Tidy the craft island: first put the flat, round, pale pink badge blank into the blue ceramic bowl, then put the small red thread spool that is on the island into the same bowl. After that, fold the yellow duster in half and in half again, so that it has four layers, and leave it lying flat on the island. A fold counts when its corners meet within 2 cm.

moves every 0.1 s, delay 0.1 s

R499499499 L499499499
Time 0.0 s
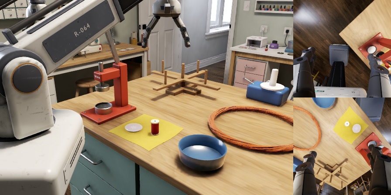C522 R518540474500600500400500499126t500425646i512574647m488574647e501489458 L396546513499600500600501501126t500575645i512426647m488426647e388493491

R499501499 L499501499
R499506499e500508500 L499506499e500508500
R499514499e500516500 L499514499e500515500
R499521499e500523500 L499522499e500523500
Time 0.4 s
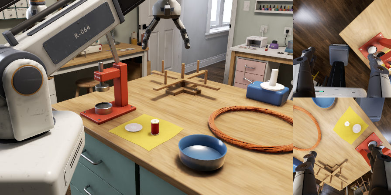C522 R518544474500600500400500499126t500425646i512574647m488574647e501492458 L396550513499600500600501501126t500575645i512426647m488426647e388496491

R499526499e500527500 L500526499e500527500
R499528499e500528500 L500528499e501529499
R499525499e500526500 L500525499e500526500
R500521499e500522500 L499522499e500523500
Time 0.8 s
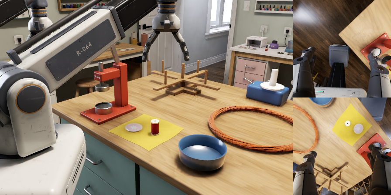C522 R518555474500600500400500499126t500425646i512574647m488574647e501503458 L397560513499600500600501501126t500575645i512426647m488426647e388507491

R500519499e500520500 L499519499e499520500
R499517499e500519500 L499517499e500519500
R499519499e500521500 L499520499e500521500
R499518499e500520500 L499519499e500520500
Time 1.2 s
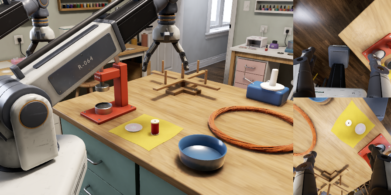C522 R518563474500600500400500499126t500425646i512574647m488574647e501512458 L397569513499600500600501501126t500575645i512426647m488426647e388516491

R499515499e500517500 L499515500e500517500
R499508499e500511500 L499508500e500510501
L499503499
hold
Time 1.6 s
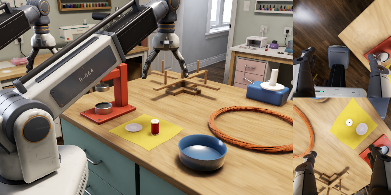C522 R518567474500600500400500499126t500425646i512574647m488574647e501516458 L396573513499600500600501501126t500575645i512426647m488426647e388520491

hold
hold
hold
R493503497t500508500i500492500m500492500 Lt500492500i500509500m500509500
R485508494500501500500t500512500i500488500m500488500 Lt500488500i500512500m500512500
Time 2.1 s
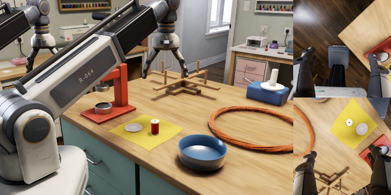C522 R517568473500600500400500499126t500427646i512572647m488572647e501517457 L396573513499600500600501501126t500573646i512428647m488428647e388520491

R474513489499502500500t500511500i500489500m500489500 Lt500489500i500511500m500511500
R467517486498502500500t500509499i500490499m500490499 Lt500491500i500511500m500511500
R461521484498502500500t500507500i500489500m500489500 Lt500493500i500511500m500511500
R460523483499503500500t500506500i500489500m500489500 Lt500494500i500511500m500511500
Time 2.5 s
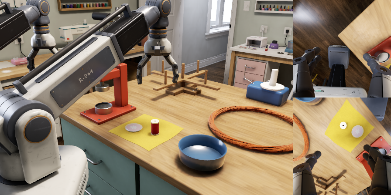C522 R505575469500600498400500502099t500441646i512556647m488556647e489524453 L396573513499600500600501501099t500560646i512444647m488444647e388520491

R461528484499503500500t500506500i500488500m500488500 Lt500494500i500511500m500511500
R466532486498502500500t500507500i500489500m500489500 Lt500494500i500511500m500511500
R475536490t500507500i500496500m500496500 Lt500493500i500511500m500511500
R484535493t500508500i500496500m500496500 Lt500492500i500511500m500511500
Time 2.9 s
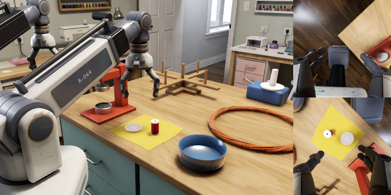C522 R492586464500600496400500505080t500447646i512545647m488545647e477535447 L396573513499600500600501501081t500553646i512455647m488455647e388520491

R492528496t500509500 Lt500491500i500510500m500510500
R497519498t500503500i500494500m500494500 Lt500491500i500505500m500505500
R499509499t500499500i500499500m500499500 Lt500491500i500504500m500504500
Rt500498500i500499500m500499500 Lt500491500
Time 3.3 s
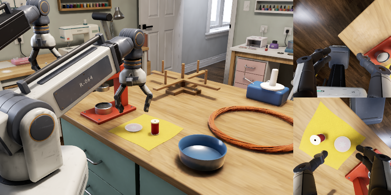C522 R489597462500600496400500505069t500455646i512541647m488541647e475543446 L396573513499600500600501501061t500543646i512465647m488465647e388520491

R500499500t500510499i500493499m500493499 Lt500498499i500505499m500505499
R500499500t500503500i500501500m500501500 Lt500490498i500510498m500510498
Rt500505500i500498500m500498500 Lt500497500i500502500m500502500
Rt500498500i500504500m500504500 Li500497500m500497500
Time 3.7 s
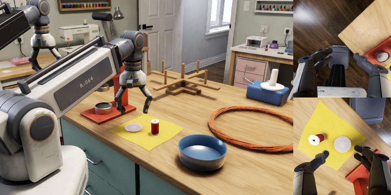C522 R489597462500600496400500505063t500459646i512539647m488539647e475543446 L396573513499600500600501501046t500534645i512472646m488472646e388520491

R499498498 L499498499i500495501m500495501
hold
hold
hold
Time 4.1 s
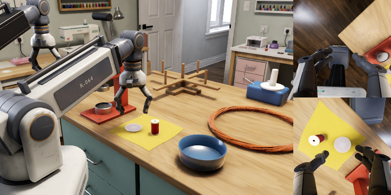C522 R489597462500600496400500505067t500457646i512541646m488541646e475543445 L396573513499600500600501501050t500535646i512468647m488468647e388520491

R500507499499499500500
R500516500497497500500
R500524500495495500500
R500525500495494500500
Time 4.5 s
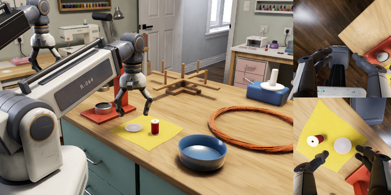C522 R489602462500600493400500502067t500457646i512541646m488541646e475547447 L396573513499600500600501501050t500535646i512467647m488467647e388520491

R500522500496494500500
R500516500498496500500
R500511499
R500508499
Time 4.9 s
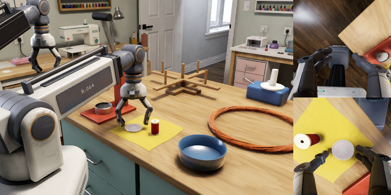C522 R490611462500599488400500495067t500457646i512541646m488541646e475553449 L396573513499600500600501501050t500535646i512467647m488467647e388520491

R499504499
hold
hold
Rt500504500i500496500m500496500
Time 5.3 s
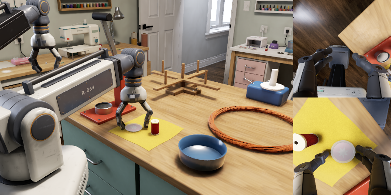C522 R489612462500599488400500495067t500457646i512541646m488541646e475554449 L396573513499600500600501501050t500535646i512467647m488467647e388520491

Rt500505500i500495500m500495500
Rt500505500i500495500m500495500
Rt500505500i500495500m500495500
Rt500505500i500495500m500495500
Rt500505500i500495500m500495500
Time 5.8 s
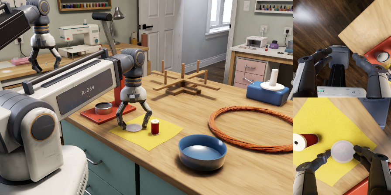C522 R489612462500599488400500495054t500464646i512535646m488535646e475554449 L396573513499600500600501501050t500535646i512467647m488467647e388520491

Rt500505500i500495500m500495500
Rt500505500i500495500m500495500
Rt500505500i500495500m500495500
Rt500505500i500495500m500500501
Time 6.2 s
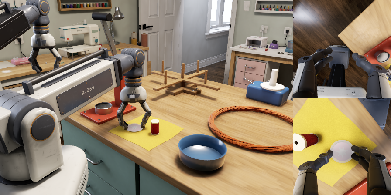C522 R489612462500599488400500495043t500469646i512529647m488530647e475554449 L396573513499600500600501501050t500535646i512467647m488467647e388520491

Rt500506500i500495500m500501500
Rt500506500i500495500
Rt500506500i500500501
Rt500503499i500498499m500497499
Rt500509497i500492498m500492499
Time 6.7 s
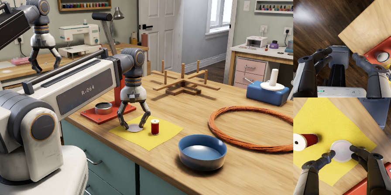C522 R489612462500599488400500495037t500475646i512527647m488531647e475554449 L396573513499600500600501501050t500535646i512467647m488467647e388520491

Rt500514494i500487496m500488497
Rt500516494i500485496m500488497
hold
hold
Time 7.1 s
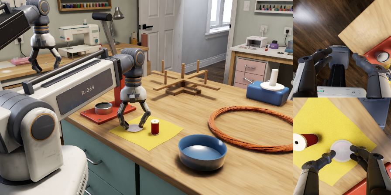C522 R489612462500599488400500495035t500475645i512527647m488528646e475554449 L396573513499600500600501501050t500535646i512467647m488467647e388520491

R500496499
R500491499
R500483499501502500500t500514495i500487496m500491498
R500474498503504500500t500511496i500489497m500493498
